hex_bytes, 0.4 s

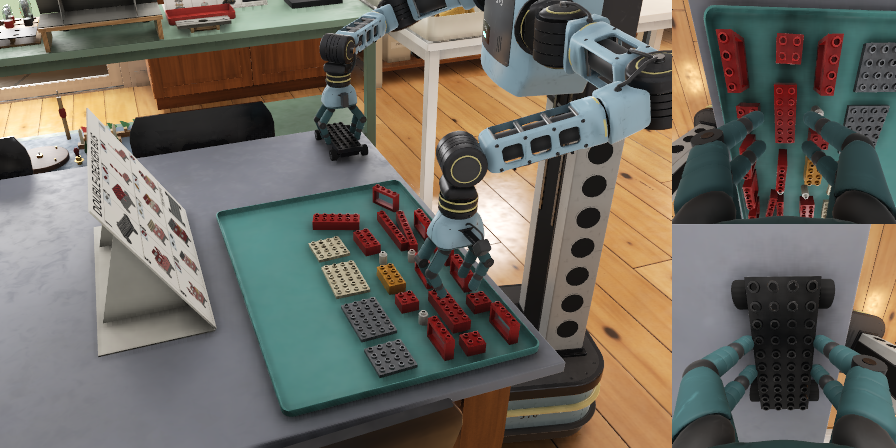R -10 714 1599, 0 100 0, 95 0 30, 59, tips 19 -38 131, 19 37 131, -19 38 131, -19 -38 131. L 171 673 911, 0 100 0, -95 0 -32, 40, tips 19 28 131, 19 -28 131, -19 -28 131, -19 28 131. Base. Camera 1510, -2 52 85, 100 3 0

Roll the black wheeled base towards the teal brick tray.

6D17FA7FB8008008009AC8008187F68007D58008007D580080082D7FF800800800800800800A47800800800800800800800800800800800800800800800
